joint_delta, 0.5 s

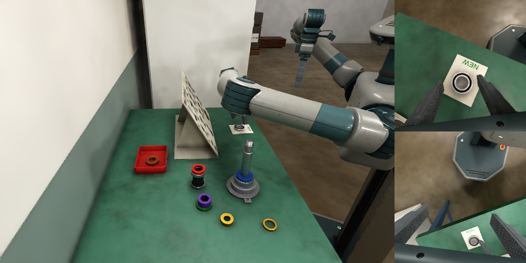R joints 118 38 -68 131 -47 102 -78, 338 -157 273, 0 0 -100, 0 100 0, 128. L joints 103 19 -103 93 120 -65 130, 571 -50 66, -17 -35 -92, -89 45 0, 70. Torso joints 606. Base. Camera 321 998 616, 36 -78 -51, -90 -43 1

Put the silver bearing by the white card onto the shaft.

L499503500501499500499500 B500500500
